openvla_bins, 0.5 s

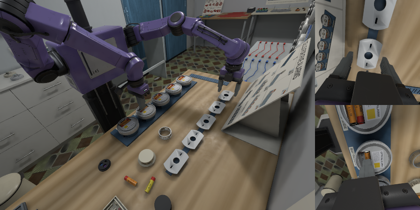R -74 4 683, 13 77 62, 77 32 -55, 0. L 363 -72 727, 13 77 62, -75 -33 57, 70. Base. Camera 485, -13 -77 -62

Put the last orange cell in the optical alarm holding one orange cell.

124 151 94 121 80 90 41 128 128 128 128 128 128 190 128 128 128
